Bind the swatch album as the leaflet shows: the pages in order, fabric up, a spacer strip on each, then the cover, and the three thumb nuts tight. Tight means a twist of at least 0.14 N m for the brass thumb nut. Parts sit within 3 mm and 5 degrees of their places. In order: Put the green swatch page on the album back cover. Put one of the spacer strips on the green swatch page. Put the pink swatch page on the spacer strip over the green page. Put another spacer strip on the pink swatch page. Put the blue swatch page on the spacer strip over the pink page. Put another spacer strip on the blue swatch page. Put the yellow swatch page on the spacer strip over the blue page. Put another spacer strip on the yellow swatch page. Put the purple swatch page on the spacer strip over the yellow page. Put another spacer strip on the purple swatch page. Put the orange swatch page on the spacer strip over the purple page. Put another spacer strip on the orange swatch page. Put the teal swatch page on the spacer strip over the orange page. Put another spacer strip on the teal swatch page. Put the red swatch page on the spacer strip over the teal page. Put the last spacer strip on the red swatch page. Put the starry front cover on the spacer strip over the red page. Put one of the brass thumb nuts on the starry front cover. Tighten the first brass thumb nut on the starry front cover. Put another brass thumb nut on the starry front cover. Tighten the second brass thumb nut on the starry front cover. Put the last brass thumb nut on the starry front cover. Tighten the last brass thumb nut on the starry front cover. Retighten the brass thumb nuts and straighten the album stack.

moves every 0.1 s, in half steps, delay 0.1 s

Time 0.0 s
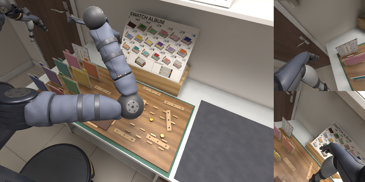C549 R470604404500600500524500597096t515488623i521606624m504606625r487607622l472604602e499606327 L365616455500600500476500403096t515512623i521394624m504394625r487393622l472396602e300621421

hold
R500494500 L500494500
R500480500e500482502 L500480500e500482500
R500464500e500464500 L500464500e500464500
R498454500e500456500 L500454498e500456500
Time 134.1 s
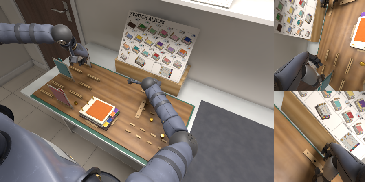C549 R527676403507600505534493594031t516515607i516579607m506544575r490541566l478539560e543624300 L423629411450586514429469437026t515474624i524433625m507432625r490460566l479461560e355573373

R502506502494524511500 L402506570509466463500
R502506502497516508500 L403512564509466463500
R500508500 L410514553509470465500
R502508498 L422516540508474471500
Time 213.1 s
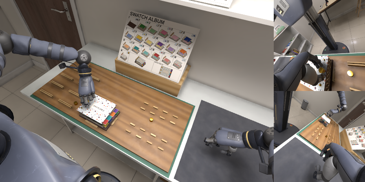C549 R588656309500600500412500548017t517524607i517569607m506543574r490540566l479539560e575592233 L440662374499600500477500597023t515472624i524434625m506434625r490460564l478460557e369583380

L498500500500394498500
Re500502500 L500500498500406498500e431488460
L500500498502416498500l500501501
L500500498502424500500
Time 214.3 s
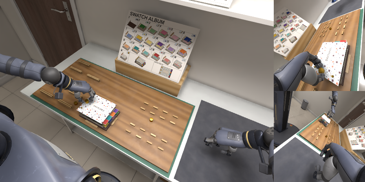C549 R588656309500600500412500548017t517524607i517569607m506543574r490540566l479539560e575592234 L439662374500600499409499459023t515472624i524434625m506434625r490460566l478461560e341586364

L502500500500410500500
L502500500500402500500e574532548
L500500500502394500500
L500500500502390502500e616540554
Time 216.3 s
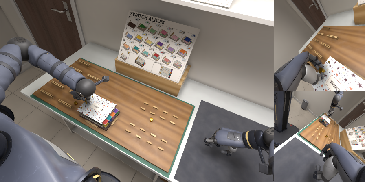C549 R588656309500600500412500548017t517524607i517569607m506543574r490540566l479539560e575592234 L440661374500600500562500422015t515469625i524440626m506439626r490460566l478461560e386591384

L500500498498598500500t501488497i499503498m500503498r500500498l501500499
L500500498500606500500t501482494i498506497m500508497r500500497l501500497
L500500498500608498500t501482494i498508497
L500500498500608498500r500500497l501500497e377488451
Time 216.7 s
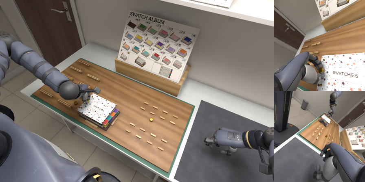C549 R588656309500600500412500548017t517524607i517569607m506543574r490540566l479539560e575592234 L440662374499600499499499400012t516468624i524441625m506440625r490460564l479461558e372585381

L500500500500606498500m499508497r500500497l501499497
L500500500500600500500
L500500500498596500500r500500497l500500498
L502500500498582498500t500484495l500500498
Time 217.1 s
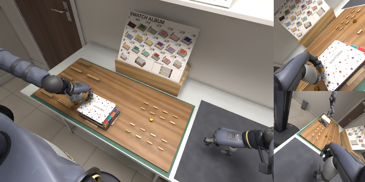C549 R588656309500600500412500548017t517524607i517569607m506543574r490540566l479539560e575592234 L439662374498600500429499430011t516467624i523440625m506440625r490460561l479460555e349582370

L502500500499564496500
L502500500500554498500r500499498l500499498e508464503
L502500498500550500500
L502500500500548500500e528458514
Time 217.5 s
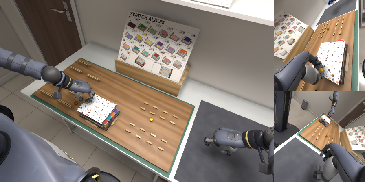C549 R587656309500600500412500548017t517524607i517569607m506543574r490540566l479539560e575592234 L439662374500600500403500475011t515467624i523441625m505441625r490460558l479460553e346576367

L500500502500544500500t501483494i499507498m501506497r500499499l500499499e517482508
L502500500500542500500e509508507
Re498506498 L502500500500544500500e499528504
L500500500500544500500r499499499l500499500e499536504
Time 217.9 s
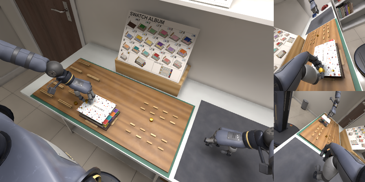C549 R588656309500600500412500548017t517524607i517569607m506543574r490540566l479539560e575591234 L440662374499600501400499508012t515468624i523441625m506441624r490459557l478459551e349571369

L500500500500556500500e503548506
L502500498500578502500
L500500498498594500500
L500500498498602500500
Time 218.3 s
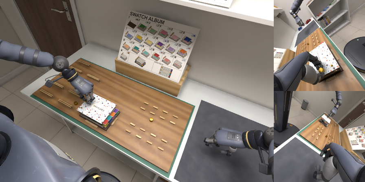C549 R588656309500600500412500548017t517524607i517569607m506543574r490540566l479539560e575593233 L440662374500600501413499549012t516468624i523441625m507441624r490458556l478458551e351579371

L500500498500606500500e585510542
L500500498500610502500
L500500498500610502500e596500533
L501500496500608502500
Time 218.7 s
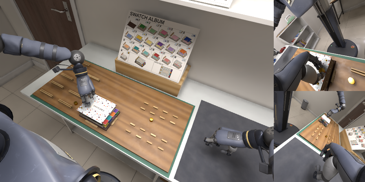C549 R588656309500600500412500548017t517524607i517569607m506543574r490540566l479539560e575591234 L440662374501600501473500596012t516468624i523441625m507441624r490458556l478458551e367582380

Re500500498 L501500496500608502500e588494520
L501500496502608502500
L501498496502608502500t498483494m499505498r500499500e576488508
L500500498502608502500
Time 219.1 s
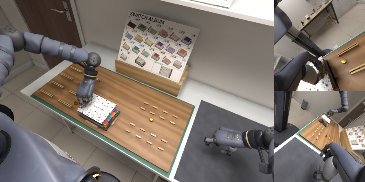C549 R588656309500600500412500548017t517524607i517569607m506543574r490540566l479539560e575592234 L440662374502600500550499587012t516468624i524441625m507441624r490458556l478458551e385581384

L500500498502608502500e554484501
L500498498502608502500
L500500498502592502500
L500500498502552502500
